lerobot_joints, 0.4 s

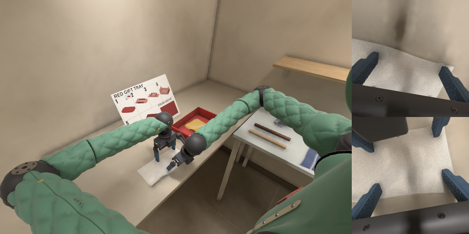R joints 79 39 -101 132 44 -82 89, 594 -41 17, 45 8 -89, 18 -98 0, 107. L joints 82 27 -96 107 -97 83 90, 675 -27 14, -6 -1 -100, 17 -99 0, 108. Torso joints 625. Base. Camera 150 326 701, 64 -50 -58, -60 -80 3
{"right_j1.pos": 78.7, "right_j2.pos": 38.6, "right_j3.pos": -100.9, "right_j4.pos": 132.3, "right_j5.pos": 43.6, "right_j6.pos": -81.8, "right_j7.pos": 89.0, "right_grip.pos": 98, "left_j1.pos": 81.5, "left_j2.pos": 27.3, "left_j3.pos": -95.9, "left_j4.pos": 107.1, "left_j5.pos": -97.4, "left_j6.pos": 82.8, "left_j7.pos": 90.2, "left_grip.pos": 98, "t1.pos": 624.6, "forward.pos": 0.0, "left.pos": 0.0, "turn_left.pos": 0.0}

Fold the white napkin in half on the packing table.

{"right_j1.pos": 79.9, "right_j2.pos": 39.0, "right_j3.pos": -99.6, "right_j4.pos": 133.1, "right_j5.pos": 45.7, "right_j6.pos": -82.7, "right_j7.pos": 88.5, "right_grip.pos": 98, "left_j1.pos": 82.4, "left_j2.pos": 27.4, "left_j3.pos": -95.0, "left_j4.pos": 107.6, "left_j5.pos": -96.2, "left_j6.pos": 83.8, "left_j7.pos": 90.5, "left_grip.pos": 98, "t1.pos": 624.4, "forward.pos": 0.0, "left.pos": 0.1, "turn_left.pos": 0.0}
